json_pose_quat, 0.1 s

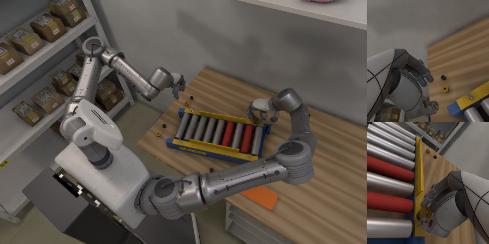R 668 -257 95, 0 0 -100, 9 100 0, 18, tips 16 33 133, 26 67 135, 6 67 135, -11 44 66. L 560 109 181, 0 1 -100, -95 -31 0, 39, tips 14 -23 134, 26 -77 135, 7 -78 136, -11 -43 71. Base. Camera -41 -505 1103, 41 43 -80, 59 -80 -12
{"right": {"position": [0.668, -0.257, 0.095], "rotation": [0.000, 0.046, 0.999, 0.001], "gripper": 0.018, "thumb": [0.016, 0.033, 0.133], "index": [0.026, 0.067, 0.135], "middle": [0.006, 0.067, 0.135], "ring": [-0.011, 0.044, 0.066]}, "left": {"position": [0.560, 0.109, 0.181], "rotation": [0.002, -0.810, 0.587, 0.002], "gripper": 0.039, "thumb": [0.014, -0.023, 0.134], "index": [0.026, -0.077, 0.135], "middle": [0.007, -0.078, 0.136], "ring": [-0.011, -0.043, 0.071]}, "base": [0.000, 0.000, 0.000]}

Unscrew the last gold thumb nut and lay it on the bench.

{"right": {"position": [0.668, -0.256, 0.095], "rotation": [-0.001, -0.124, 0.992, 0.002], "gripper": 0.003, "thumb": [0.018, 0.060, 0.123], "index": [0.023, 0.054, 0.130], "middle": [0.006, 0.053, 0.129], "ring": [-0.011, 0.045, 0.063]}}
